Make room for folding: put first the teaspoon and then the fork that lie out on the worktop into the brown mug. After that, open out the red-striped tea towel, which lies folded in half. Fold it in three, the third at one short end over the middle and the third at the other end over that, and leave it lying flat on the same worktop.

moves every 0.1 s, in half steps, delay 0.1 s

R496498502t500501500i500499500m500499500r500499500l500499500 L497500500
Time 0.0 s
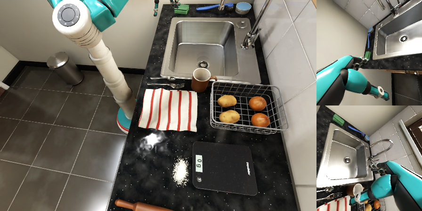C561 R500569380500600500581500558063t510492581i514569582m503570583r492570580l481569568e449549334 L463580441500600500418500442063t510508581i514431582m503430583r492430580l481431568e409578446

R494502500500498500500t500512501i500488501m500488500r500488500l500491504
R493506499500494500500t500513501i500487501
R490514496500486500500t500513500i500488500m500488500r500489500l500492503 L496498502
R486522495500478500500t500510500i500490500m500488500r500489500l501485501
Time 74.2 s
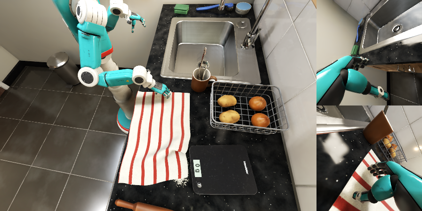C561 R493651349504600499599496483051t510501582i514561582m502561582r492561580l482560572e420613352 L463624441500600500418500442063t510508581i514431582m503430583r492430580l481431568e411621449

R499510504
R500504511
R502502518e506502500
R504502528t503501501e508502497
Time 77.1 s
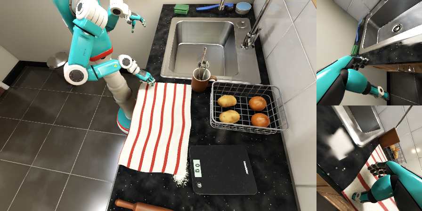C561 R473653369502600491599496484053t510499582i514562583m502562582r492562580l482561571e410604349 L463624441500600500418500442063t510508581i514431582m503430583r492430580l481431568e411621449

hold
hold
hold
R499502499t500506500i500494500m500495500r500495500l500496501
R501502499
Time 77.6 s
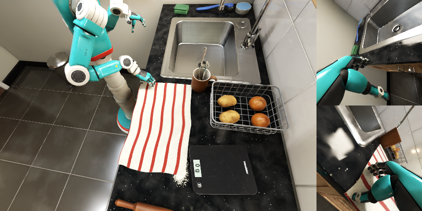C561 R473653369502600491599496484053t510499582i514562583m502562582r492562580l482561571e410604348 L463624441500600500418500442063t510508581i514431582m503430583r492430580l481431568e411622449

R504500498t500507500i500494500m500495500r500495500l499496500
R506500497t501507500i500494500m500495500r500495500l499498499
R506502497t501507500i500495500m500495500r500495500
R506502500t501507500i500495500m500495500r500495500
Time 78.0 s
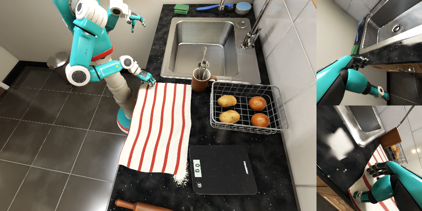C561 R474653369502600491599496484042t509503582i514554583m503555582r492555580l482554573e412605348 L463624441500600500418500442063t510508581i514431582m503430583r492430580l481431568e411622449

R506500500t501507500i500495500m500495500r500495500l500497499
R504500498i500495500m500496500r500495500l500495500
R504502498t501506500i500495500m500496500r500495500l500494500
R504502498t501506500i500496500m500496500r500495500l500494500
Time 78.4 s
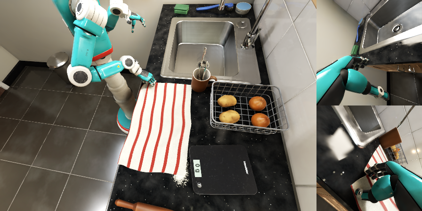C561 R476653369502600491599496484032t509507581i513548583m503550582r492549580l482550572e413605348 L463624441500600500418500442063t510508581i514431582m503430583r492430580l481431568e411622449

R504500498i500496500m500496500r500495500l500495500
R504500498i500496500m500496500r500495500l500495500
R504502498t501505500i500496500m500496500r500495500l500495500
R504502498i500495500m500496500r500495500l500495500
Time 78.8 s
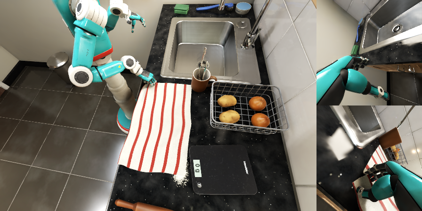C561 R477653368502600491599496484023t509511581i513543583m503545582r492543580l482544572e414606347 L463624441500600500418500442063t510508581i514431582m503430583r492430580l481431568e411622449

R506502500t501505500i500496500m500496500r500495500l500495500
R506502500t501505500i500495500m500496500r500495500l500495500
R504502498i500495500m500496500r500495500l500495500
R504502498t501505500i500496500m500496500r500494500l500495500
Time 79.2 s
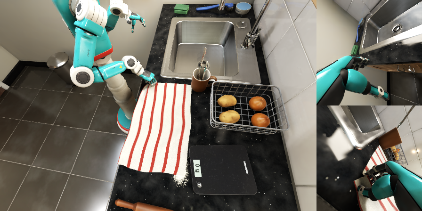C561 R478653368502600491599496484015t509514582i513537583m503540582r492537581l481538572e415606347 L463624441500600500418500442063t510508581i514431582m503430583r492430580l481431568e411622449

R504502498i500495500m500496501r500494500l500495500
R504502498t500505500i501495499m500496500r500494500l501495500
Rt501506500m500495500l501496500
Ri500496499m500494500
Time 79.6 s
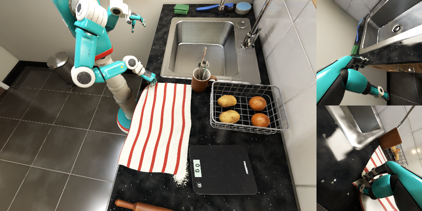C561 R479653368502600491599496484007t509516582i514532582m503535583r492530581l481532572e416607347 L463624441500600500418500442063t510508581i514431582m503430583r492430580l481431568e411622449

Rt501506500m500495500r500498499
Rt501504500i500498500
Rt501510498i499498499m500497498
R499500499501502499500t502516495i499494497m501495497
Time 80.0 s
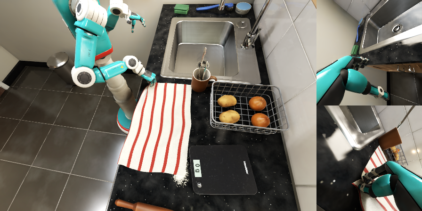C561 R479653368502600491599496484004t509517583i514530582m502531584r491529580l482530572e416607347 L463624441500600500418500442063t510508581i514431582m503430583r492430580l481431568e411622449

R498494496504504498500
R500484494508506497500
R501472490514510494500t502514496
R501466484519514491500
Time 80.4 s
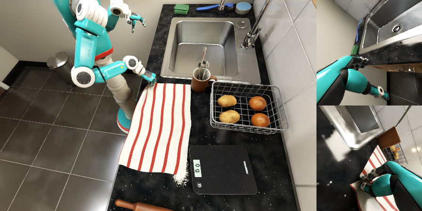C561 R480651367503600495598496480000t509520582i515529581m503530583r491529580l482530572e415605346 L463624441500600500418500442063t510508581i514431582m503430583r492430580l481431568e411622449

R502464480524518489500
R505462477528520488500
R506464476529520489500
R507464474529520489500e482484499
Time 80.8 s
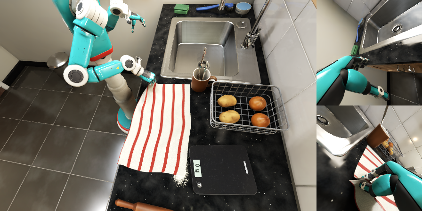C561 R481645364510599510595493469000t510520582i515529581m503531583r491529580l482530572e412602345 L463624441500600500418500442063t510508581i514431582m503430583r492430580l481431568e411622449

R506464473531522487500e482488505
R506464473529522486500
R506466473528522488500
R506468470528522488500
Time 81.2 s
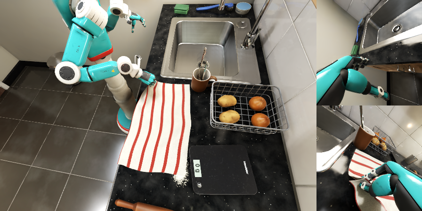C561 R484636358523593530587495451000t510520582i515529581m503531583r491528580l482530572e407597344 L463624441500600500418500442063t510508581i514431582m503430583r492430580l481431568e411622449

R504472466526522486500
R503476459523522483500
R501482449518522481500
R500486441513522480500
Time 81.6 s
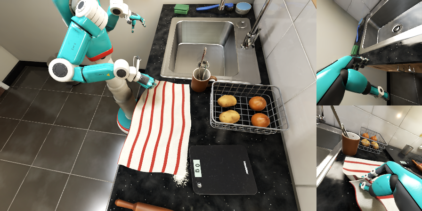C561 R486631350538583542578496437000t510520582i515529581m503531583r492528580l482530572e405594344 L463624441500600500418500442063t510508581i514431582m503430583r492430580l481431568e411622449

R500488435512522478500
R499490436512522478500
R499492442510520480500
R498494452506518484500
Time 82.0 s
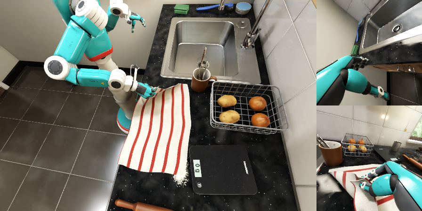C561 R486628339554573542567492427000t510520582i515529581m503531583r492528580l482530572e404593344 L463624441500600500418500442063t510508581i514431582m503430583r492430580l481431568e411622449

R500496467504512490500
R499498483503506494500
R498498493
hold
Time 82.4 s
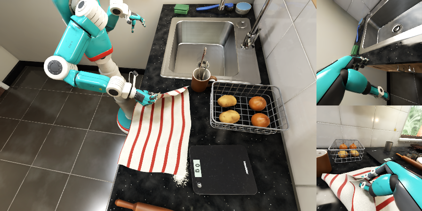C561 R487627331564566539560490420000t510520582i515529581m503531583r492528580l482530572e404592344 L463624441500600500418500442063t510508581i514431582m503430583r492430580l481431568e411622449

hold
hold
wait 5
R496500496503504497500
R494504492505506494500
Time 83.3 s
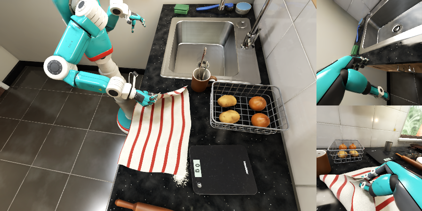C561 R487627331564566539560490420000t510520582i515529581m503531583r492528580l482530572e404592344 L463624441500600500418500442063t510508581i514431582m503430583r492430580l481431568e411622449

R491512483509508490500
R488518472512512484500
R486520465513516482500
R484520467515516481500e507506498
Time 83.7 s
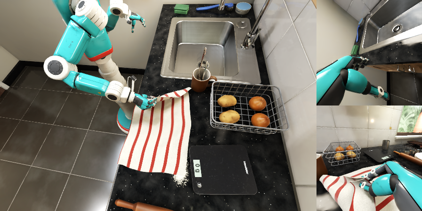C561 R486630327571559539554491416000t510520582i515529581m503531583r492528580l482530572e404592343 L463624441500600500418500442063t510508581i514431582m503430583r492430580l481431568e411622449

R482520470516516482500e507516504
R480522468518516481500
R476524467513518482500
R470524470509518484500
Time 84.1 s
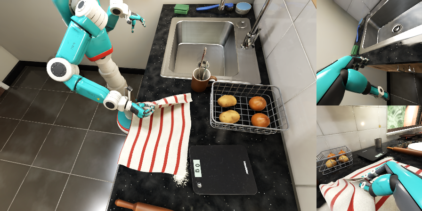C561 R483634320582544536543495410000t510520582i515529581m503531583r492528580l482530572e406594344 L463624441500600500418500442063t510508581i514431582m503430583r492430580l481431568e410621449

R464522475505516488500
R459520479501516493500
R457520482498516496500
R455518481498516496500
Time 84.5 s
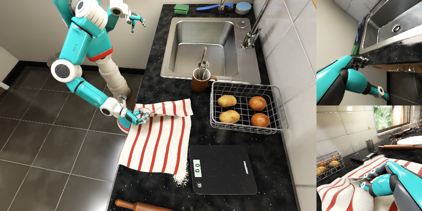C561 R475639313590535526530496405000t510520582i515529581m503531583r492528580l482530572e405598347 L463624441500600500418500442063t510508581i514431582m503430583r492430580l481431568e410621449

R455518481498514496500
R455520481497514494500
R458518483497514494500
R461516486498514496500
